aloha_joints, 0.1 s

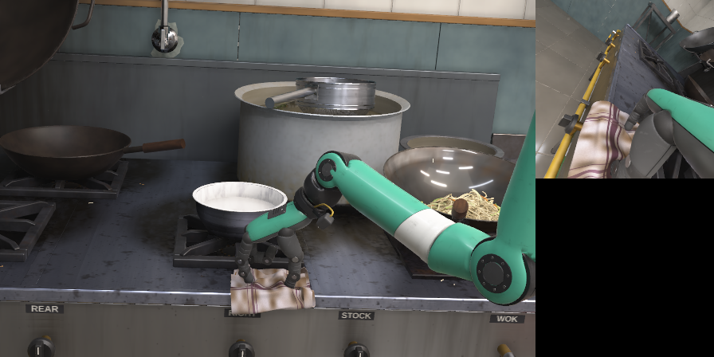R joints 8 4 100 16 -69 -42, 629 -19 821, 8 -15 -98, 87 49 0, 40, tips 21 15 153, 22 96 154, 9 54 91. Camera -270 1067 1442, 62 -73 -29, -75 -66 6
[0.143, 0.071, 1.748, 0.274, -1.213, -0.731, 0.34, 0.021, 0.015, 0.153, 0.022, 0.096, 0.154, 0.009, 0.054, 0.091]

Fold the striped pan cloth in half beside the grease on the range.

[0.081, 0.118, 1.682, 0.244, -1.175, -0.672, 0.25, 0.022, 0.022, 0.154, 0.022, 0.092, 0.154, 0.009, 0.054, 0.087]
